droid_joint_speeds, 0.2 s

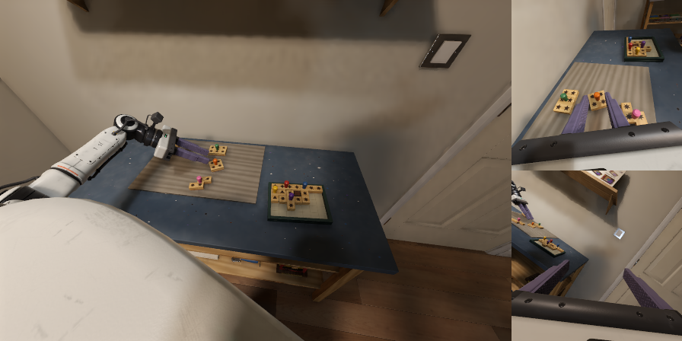R joints -37 22 66 121 -54 75 -87, 314 -398 244, 81 58 -7, 56 -72 40, 128. L joints -7 60 18 77 -72 72 -73, 472 488 73, 57 -56 -60, -71 -71 0, 38. Torso joints 355. Base. Head 33 46. Camera 138 44 526, 59 38 -71, 54 -84 0

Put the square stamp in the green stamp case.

[0.00, -0.01, 0.01, 0.00, 0.01, 0.01, 0.00, 0.00, 0.25, -0.12, -0.33, -0.06, -0.11, -0.15, -0.02, 0.70, 0.000, 0.000, 0.000, 0.00, 0.00, 0.00]
